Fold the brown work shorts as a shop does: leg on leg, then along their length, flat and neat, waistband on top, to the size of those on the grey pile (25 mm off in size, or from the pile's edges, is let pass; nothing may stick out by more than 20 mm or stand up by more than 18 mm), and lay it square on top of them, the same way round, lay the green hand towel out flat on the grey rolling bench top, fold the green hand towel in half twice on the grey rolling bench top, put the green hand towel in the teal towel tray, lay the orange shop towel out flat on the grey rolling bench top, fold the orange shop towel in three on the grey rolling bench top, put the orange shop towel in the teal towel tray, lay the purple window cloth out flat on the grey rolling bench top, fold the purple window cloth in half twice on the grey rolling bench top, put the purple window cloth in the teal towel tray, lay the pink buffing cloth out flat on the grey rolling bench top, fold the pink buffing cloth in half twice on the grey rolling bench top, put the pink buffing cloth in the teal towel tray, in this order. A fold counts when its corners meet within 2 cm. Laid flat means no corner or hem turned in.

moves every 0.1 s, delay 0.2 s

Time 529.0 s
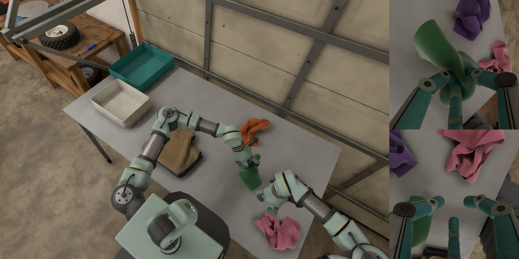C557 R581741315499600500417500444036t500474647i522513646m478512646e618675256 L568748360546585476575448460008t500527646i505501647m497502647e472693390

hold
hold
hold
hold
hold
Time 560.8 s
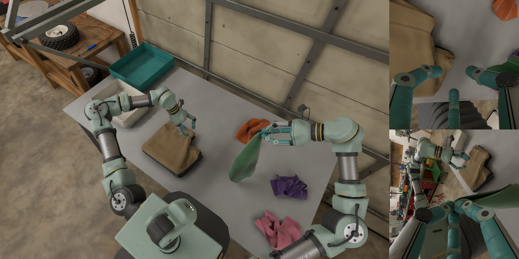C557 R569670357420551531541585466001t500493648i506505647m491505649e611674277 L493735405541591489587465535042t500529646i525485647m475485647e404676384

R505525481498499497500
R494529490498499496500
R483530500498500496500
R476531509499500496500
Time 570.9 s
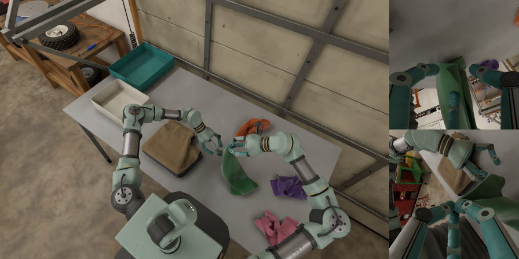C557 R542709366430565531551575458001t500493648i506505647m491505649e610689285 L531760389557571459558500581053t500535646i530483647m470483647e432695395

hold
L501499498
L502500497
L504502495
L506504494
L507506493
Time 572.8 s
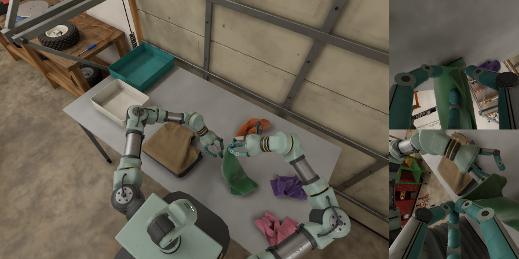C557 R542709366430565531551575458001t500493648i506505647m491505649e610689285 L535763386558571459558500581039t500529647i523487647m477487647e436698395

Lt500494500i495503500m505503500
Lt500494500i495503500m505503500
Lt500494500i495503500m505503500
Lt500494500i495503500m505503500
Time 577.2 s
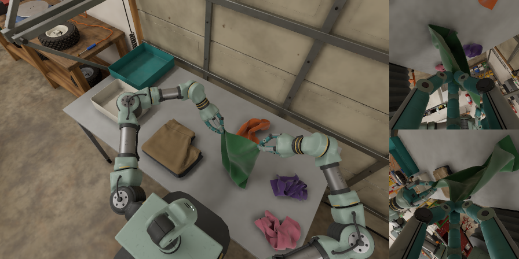C557 R575699363445572543480538410001t500493648i506505647m491506649e615677271 L534717395555574462558498581001t500508649i506495649m493494649e435672391

R514483506495514503500 L507463507505498498500
R514483506495513503500 L508463507505498498500
R513482507495513503500 L510464508504498498500
R513482508496513503500 L509465508504498497500
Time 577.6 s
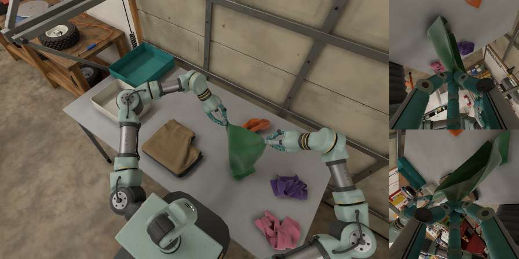C557 R580694366450573547462530412001t500493648i507505647m492506649e613673271 L536704399558575468556492582001t500508649i506495649m493494649e437666389

R513482509496513503500 L509465509504498497500
R512482508496512503500 L508466507504498497500e516483492
R510483507496511503500 L509467506504498498500
R508486506497509502500 L507473504
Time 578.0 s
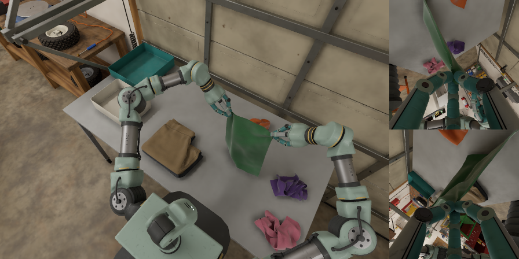C557 R585688369454574550449524417001t500493648i507504647m492506649e612670273 L540693402560575472554487583001t500508649i506495649m493494649e440662388

R505490505498507501500 L505479503502499499500
R502494503 L502489501
hold
R499498499 L499498499
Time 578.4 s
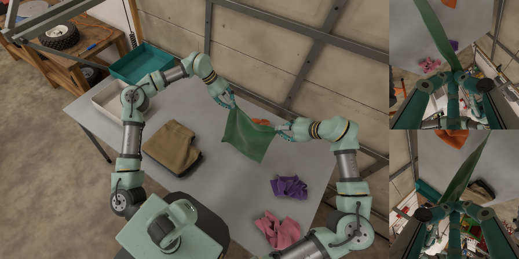C557 R588684372458574552440520423001t500493648i507504647m492506649e609666276 L542684404562574475553484583001t500508649i506495649m493494649e445656385

R499498498500500500500
hold
R499499498
hold
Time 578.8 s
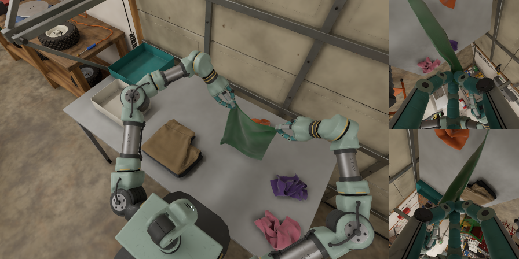C557 R588684372458575552440520423001t500493648i507504647m492506649e609666276 L542683404562574475553484583001t500508649i506495649m493494649e445656385

hold
R499499499
hold
R498499500
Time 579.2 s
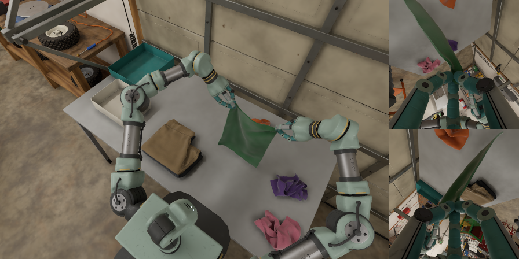C557 R588684372458575552440520423001t500493648i507504647m492506649e609666276 L542683404562574475553484583001t500508649i506495649m493494649e445656385

hold
hold
hold
hold
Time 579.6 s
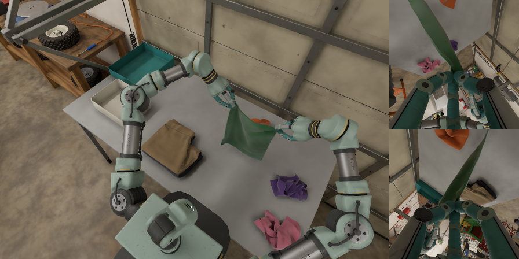C557 R588684372458575552440520423001t500493648i507504647m492506649e609666276 L542684404562574475553484583001t500508649i506495649m493494649e445656385

hold
hold
hold
hold
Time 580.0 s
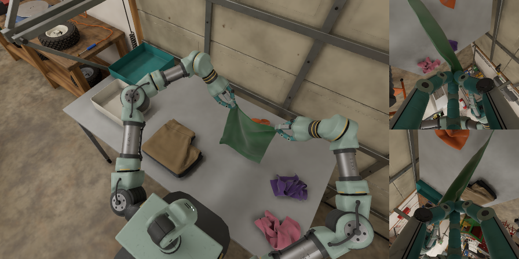C557 R588684372458575552440520423001t500493648i507504647m492506649e609666276 L542684404562574475553484583001t500508649i506495649m493494649e445656385

hold
hold
hold
hold
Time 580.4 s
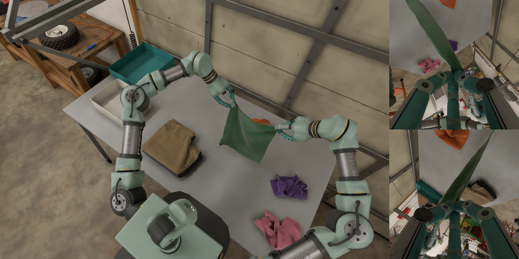C557 R588684372458575552440520423001t500493648i507504647m492506649e609666276 L542683404562574475553484583001t500508649i506495649m493494649e445656385

hold
hold
hold
hold
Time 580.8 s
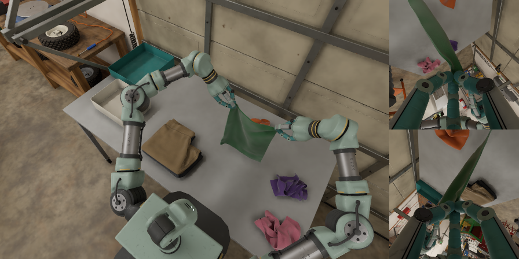C557 R588684372458575552440520423001t500493648i507504647m492506649e609666276 L542683404562574475553484583001t500508649i506495649m493494649e445656385

hold
hold
hold
hold
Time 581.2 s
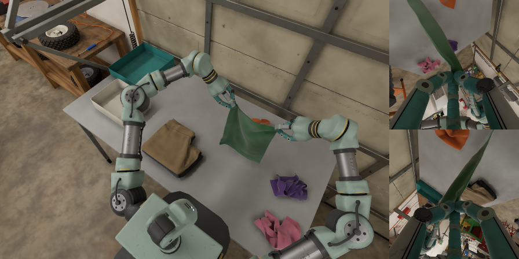C557 R588684372458575552440520423001t500493648i507504647m492506649e609666276 L542683404562574475553484583001t500508649i506495649m493494649e445656385

hold
hold
hold
hold
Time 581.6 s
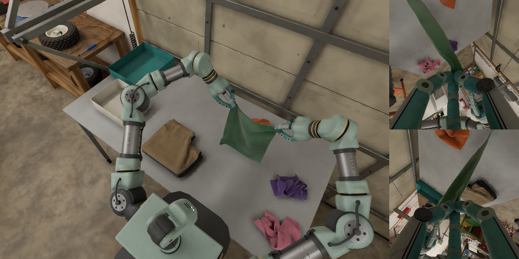C557 R588684372458575552440520423001t500493648i507504647m492506649e609666276 L542683404562574475553484583001t500508649i506495649m493494649e445656385

hold
R501499501 L501500502501500499500
R504500504501499500500 L503501506502501499500
R509500508502499499500 L506503512503502498500
R513501511504498498500 L508505517504502497500
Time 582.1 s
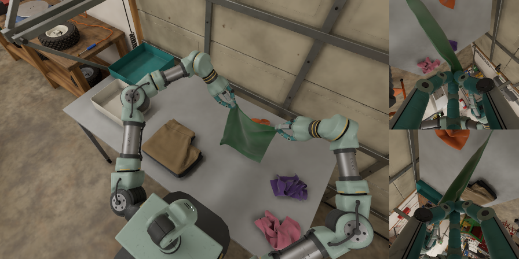C557 R589684373458574552440520423001t500493648i507504647m492506649e608666277 L543684405563574476553482583001t500508649i506495649m493494649e446656385

R517503513505498498500 L509509520505503495500
R516507513506498497500 L509512519506503495500
R509511506504498498500 L505515511505503496500
R501514496 L498517501503502499500
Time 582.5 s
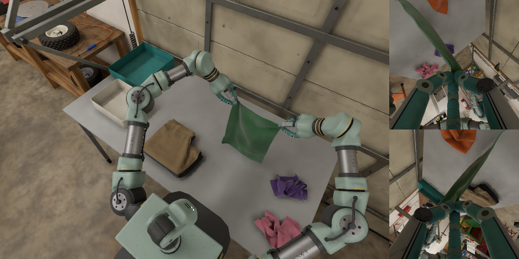C557 R594685378458572555442525422001t500493648i507504647m492506649e607668281 L546687413565573478555475580001t500508649i506495649m493494649e450660387

R493514486498499501500 L491517490500501502500
R488513480496500501500 L486515483498500504500
R485513478494501502500 L484513479497499505500
R485513478493501502500e505501488 L483514479496499506500
